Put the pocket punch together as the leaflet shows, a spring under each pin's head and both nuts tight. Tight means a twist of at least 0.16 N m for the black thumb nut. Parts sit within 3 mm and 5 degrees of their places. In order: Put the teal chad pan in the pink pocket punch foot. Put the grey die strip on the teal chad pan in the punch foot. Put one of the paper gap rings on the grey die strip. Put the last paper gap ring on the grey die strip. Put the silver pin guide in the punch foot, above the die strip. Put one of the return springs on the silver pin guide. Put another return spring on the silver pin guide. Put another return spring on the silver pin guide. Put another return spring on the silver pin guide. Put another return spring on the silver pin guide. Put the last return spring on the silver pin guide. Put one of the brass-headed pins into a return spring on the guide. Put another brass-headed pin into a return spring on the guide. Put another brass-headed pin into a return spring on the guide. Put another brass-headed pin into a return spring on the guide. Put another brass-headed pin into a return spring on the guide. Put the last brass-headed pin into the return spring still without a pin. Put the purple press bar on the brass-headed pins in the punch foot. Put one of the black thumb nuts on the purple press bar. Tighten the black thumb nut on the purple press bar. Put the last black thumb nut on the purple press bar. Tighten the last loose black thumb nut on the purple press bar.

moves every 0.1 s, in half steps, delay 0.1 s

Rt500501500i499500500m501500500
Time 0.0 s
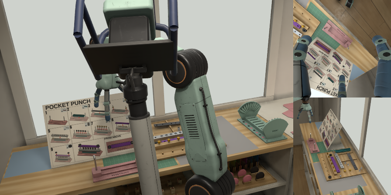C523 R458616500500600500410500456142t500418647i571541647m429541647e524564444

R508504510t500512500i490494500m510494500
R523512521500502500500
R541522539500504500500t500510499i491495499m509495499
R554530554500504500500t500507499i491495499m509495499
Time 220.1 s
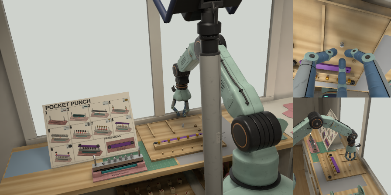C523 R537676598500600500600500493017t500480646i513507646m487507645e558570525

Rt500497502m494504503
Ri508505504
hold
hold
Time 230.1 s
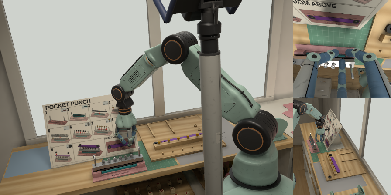C523 R469674532499600500598501481019t500483646i516508646m484509646e526560493

R580506563501504498500
R582504553501504498500
R582504542501504498500
R575506522
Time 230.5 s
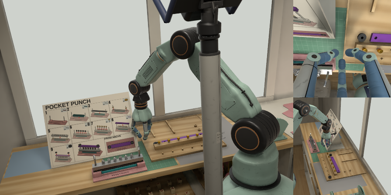C523 R487676546500600500598500478019t500483646i516508646m484509646e535558499

R564510507501502498500
R544518498
R527524498500502500500
R513518501
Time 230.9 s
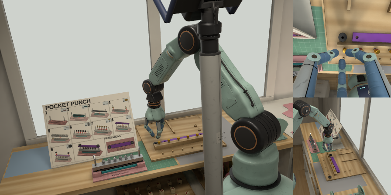C523 R501678549500600500597500476019t500483646i516508646m484509646e541555501

hold
hold
hold
hold
R501502498
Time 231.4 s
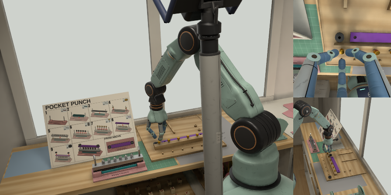C523 R502680549500600500597500476019t500483646i516508646m484509646e541556502

R500518496
R498532495
R499530497501498498500
R501520498
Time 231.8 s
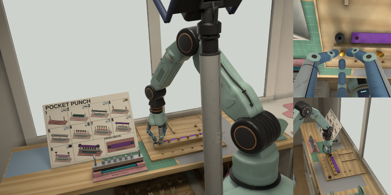C523 R502685548500600500597500476019t500483646i516508646m484509646e540557503

R500508500
R500502500
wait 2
Rt500504500i496498500m504498500
hold
